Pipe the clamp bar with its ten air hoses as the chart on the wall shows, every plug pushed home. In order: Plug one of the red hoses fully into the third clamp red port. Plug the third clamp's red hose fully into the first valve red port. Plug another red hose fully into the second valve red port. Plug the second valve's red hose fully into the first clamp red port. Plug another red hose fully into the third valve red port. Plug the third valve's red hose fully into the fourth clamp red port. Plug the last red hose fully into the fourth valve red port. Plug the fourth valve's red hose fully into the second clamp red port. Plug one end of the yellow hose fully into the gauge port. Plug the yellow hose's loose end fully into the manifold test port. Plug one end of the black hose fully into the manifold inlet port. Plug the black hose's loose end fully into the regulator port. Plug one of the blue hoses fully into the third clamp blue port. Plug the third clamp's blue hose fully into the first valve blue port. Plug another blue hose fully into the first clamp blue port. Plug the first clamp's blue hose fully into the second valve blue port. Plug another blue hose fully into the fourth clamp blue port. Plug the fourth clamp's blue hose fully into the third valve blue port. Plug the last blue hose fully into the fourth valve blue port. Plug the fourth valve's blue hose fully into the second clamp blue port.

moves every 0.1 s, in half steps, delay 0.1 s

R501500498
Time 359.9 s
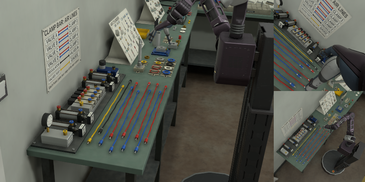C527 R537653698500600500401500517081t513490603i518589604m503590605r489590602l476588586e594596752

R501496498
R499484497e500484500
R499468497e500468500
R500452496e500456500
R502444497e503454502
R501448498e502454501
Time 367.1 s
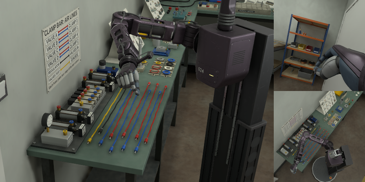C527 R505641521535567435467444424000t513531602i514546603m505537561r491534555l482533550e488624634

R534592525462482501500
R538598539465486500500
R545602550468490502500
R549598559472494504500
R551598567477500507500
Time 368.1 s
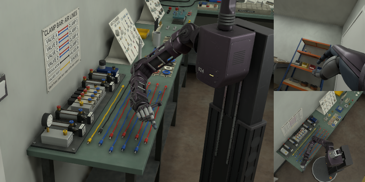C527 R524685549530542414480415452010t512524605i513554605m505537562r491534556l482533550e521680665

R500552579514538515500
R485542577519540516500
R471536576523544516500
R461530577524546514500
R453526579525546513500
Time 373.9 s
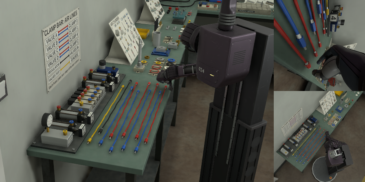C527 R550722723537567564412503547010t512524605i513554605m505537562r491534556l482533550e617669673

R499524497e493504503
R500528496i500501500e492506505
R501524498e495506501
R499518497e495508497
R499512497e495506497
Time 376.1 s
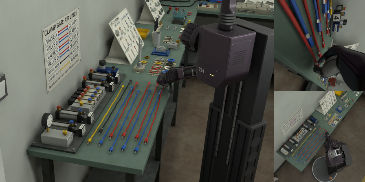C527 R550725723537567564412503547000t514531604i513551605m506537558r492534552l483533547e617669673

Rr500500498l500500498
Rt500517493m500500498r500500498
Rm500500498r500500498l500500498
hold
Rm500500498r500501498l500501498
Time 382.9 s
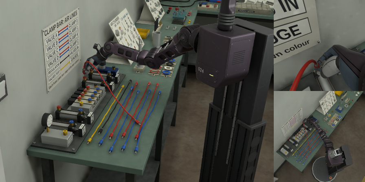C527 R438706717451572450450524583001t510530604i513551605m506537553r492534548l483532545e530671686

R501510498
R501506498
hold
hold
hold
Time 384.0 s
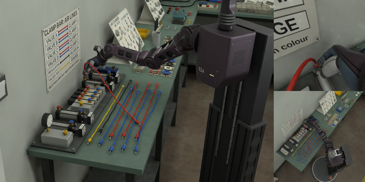C527 R438708717451572450450523583002t512530604i514550605m506537553r492534548l483532545e530672685

hold
R500508496501500498500
R500510496503500499500
R500512496
R500510496
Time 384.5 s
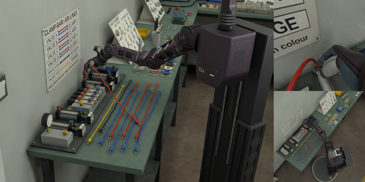C527 R438709717451572451450522584002t512530604i514550605m506537553r492534548l483532545e530672685

R502510497
hold
hold
hold
hold
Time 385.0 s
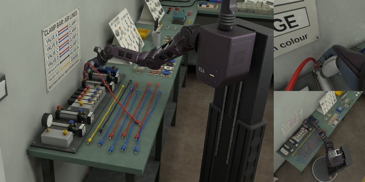C527 R438709717450572451450522584002t513530604i514550605m506537553r492534548l483532545e530672685

hold
hold
hold
R500504496t500509497i501491497
R500502496t501500500i500499500
R500502496t500498500i500502500
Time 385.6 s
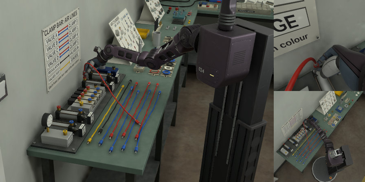C527 R438709717451572451450522584003t512528604i514550605m506537553r492534548l483532545e530672685

R500500496t500497500i500504500
R500496496507496500500i500503500
R499488497515494498500
R499486497520492498500t500499500m500500502r500500501l500500501
R499486497520492498500t500499500i499500500m500500505r500500503l500500503
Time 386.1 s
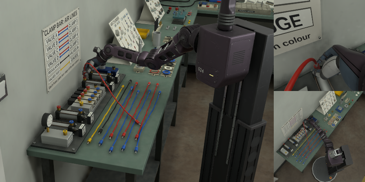C527 R438708717454577456447516583008t512525604i514554605m506537554r492534548l483532545e531672685

R499486497521492496500
R498484496524492495500m500500502
R499484497524490495500m500500502r500500502l500500501
R500486496523490497500l500500501
R499490497514494499500r500500502
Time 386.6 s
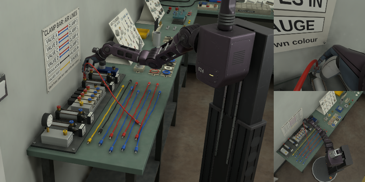C527 R437705717459586468441502581009t512524604i513554605m506537559r492534552l482532548e532672687

Rm500500502
Rr500500502l500500501
R502500497
Rm499500502l500501501
R502496497t500505500i500496500r500500501
R502490497
R502490497i500495500m500500501
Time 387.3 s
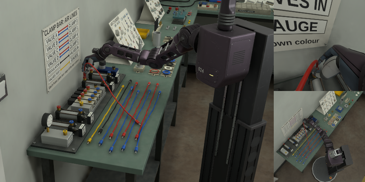C527 R437704717459586470440500580006t512526604i513552605m505537562r492534555l482533550e533672687

R504494498t501503499i501497499
Rt502515494i503486494m500500499r500500499l500500499
Rt504528486i506474485m500500497r500500497l500500498
R501502498t504532482i506471482l501500498
R501504498m500500497l501501498
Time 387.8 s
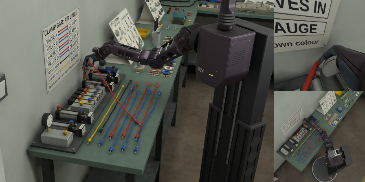C527 R438703717459586470440500580000t513531603i514546604m505537560r492534553l482533548e533672687

R501508498m500500497r500500498l501501498
R501514498t505533481i507469480r500500498
R501518498t505534479i507467478m500500497r500500498l500500498
R501524498r500500498l500500498
R501528498m500500498r500500498
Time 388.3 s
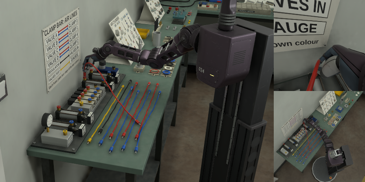C527 R438704717458586470440499580000t513532603i514547604m505537556r492534550l482534546e533672687

R501532498t505533480i507468479m500500498r499501498l500500498
R499536497t504532481i506469480m500500498
R499540497t504531482i506470481l500501499
R502540497
R502540497t504531483m500501499r500501499l500501499
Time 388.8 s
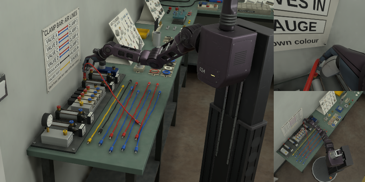C527 R438706717458586470440498580000t514532603i514547604m505537554r491535548l482534543e532672686

hold
hold
R501526498
R501512498
R501502498t504530483i506471482
R501494498
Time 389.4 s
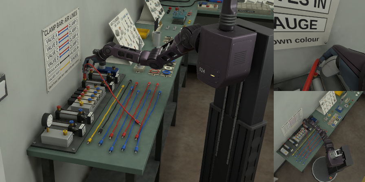C527 R438705717458586470440499580000t514532603i514547604m505538553r491536547l482535543e532672686

R501492498
Rt504530484i506472483
Rt504529484
Rt504529485i506473484
Rt504528486i506474485
Rt503526487i505475486r500501500
Rt502519492i503482491m500500502r500500501l500500501
R504494500t501504498i501496498m500499503r500499503l501498504
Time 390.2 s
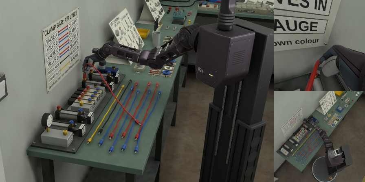C527 R437705717460586470440500580000t513532603i514547604m505538553r492536547l482535543e533672687

R511488504t500493501i499507501m500499508r500499505l500499505
R519480511t499491501i497509501m500499507r500499504l501498506
R535476516t499491501i497510501l500499504
R548476517t500495500i499505500r500500502
R575468514t500499500i500501500m500500501
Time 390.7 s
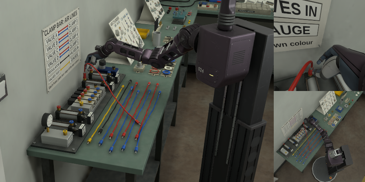C527 R444700720459586470441500580011t512523604i512556605m505537561r492534553l482533550e538673689

R599460510m500500501r500500502
R616456497i500499500e600518515
R616462481498498499500
R614472461496492495500r500499501e608502513
R608482443491486492500e617476526
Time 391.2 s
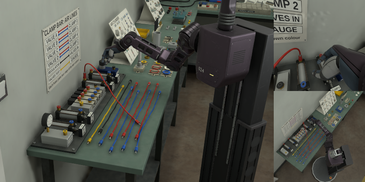C527 R471691718460586469439500579011t512523604i513556605m505536562r492534555l482533550e563677692

R594494423480480486500e607450536
R581504411470478480500e579448531
R563516405461484472500e548450529
R548522408458492466500e521448531
R534526411454498461500e499446532
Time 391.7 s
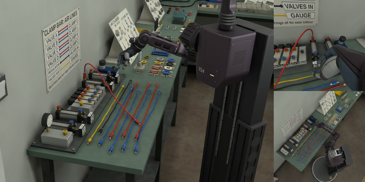C527 R490692697481581444433530567011t512523604i513555605m505536562r492534555l482533550e581665700

R525528415454504456500e482446534
R519528421457506456500e465458528
R515530423459508452500e454462526
R512532426460508450500e445474518
R509532426461510449500e438476514
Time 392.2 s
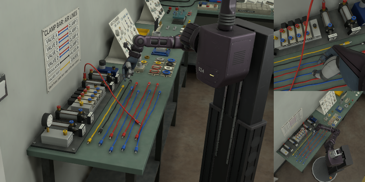C527 R496699677504557418457575550011t512523604i513555605m505536562r492534555l482533550e573655706

R505530429463510448500e433478511
R507532430466508447500e427486505
R504532430469506447500e420484501
R504532430470506445500e413486495
R503530432477506445500e407482489
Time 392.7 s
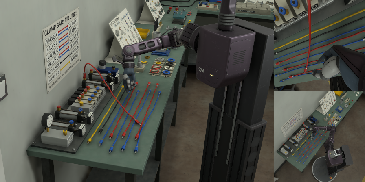C527 R498706659518525405502597525011t512523604i513555605m505536562r492534555l482533550e554650707

R502530434482504445500e399478482
R503528437488504446500e396474475
R502526445494504452500e407484468
R504522451502502454500e430504465
R503518455508502458500e450524466
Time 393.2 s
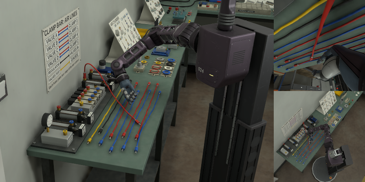C527 R499712644521506402545588515011t512523604i513555605m505536562r492534555l482533550e532647701

R504516458514502462500e463528469
R505514461517500464500e469526470
R504512465520500466500e466514471
R505510468526500469500e461500472
R506506471529500471500e458488473
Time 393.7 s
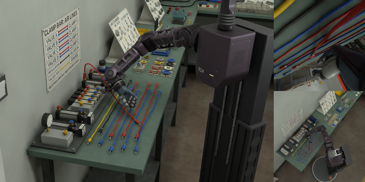C527 R500716635523514404570566526011t512523604i513555605m505536562r492534555l482533550e522651693

R506506474532500473500e458484473
R506504478536500475500e461484472
R507504481538500476500e461480472
R509502482541500478500e462480470
R507500484543500479500e463480469
